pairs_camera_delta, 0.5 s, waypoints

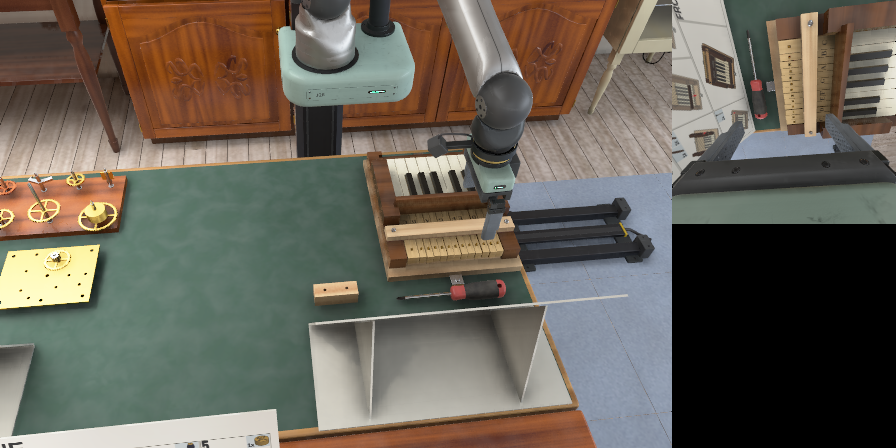R 245 -30 963, 4 64 77, -10 -76 64, 110. Base. Camera 891, 2 -64 -76

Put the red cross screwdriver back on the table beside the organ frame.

position x=-30 y=-70 z=+18 rotation rx=+0.3 ry=-0.1 rz=+0.0 | base forward=+0 left=+0 turn_left=+0.0
